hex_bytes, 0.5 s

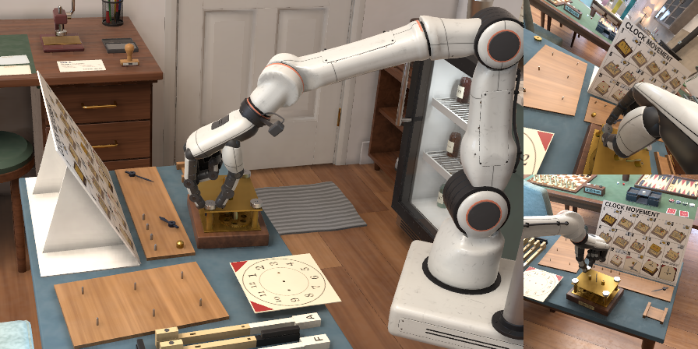R -51 810 1486, 1 100 -1, -100 1 -2, 7, tips 18 47 175, 22 87 178, 10 64 89, -14 61 79, -31 59 73. Base. Camera 913, 3 45 89, 100 -7 0

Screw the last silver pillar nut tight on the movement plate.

7F97FA7FF8017ED94BFFF800800800800800800800800800800800800800800800800800800
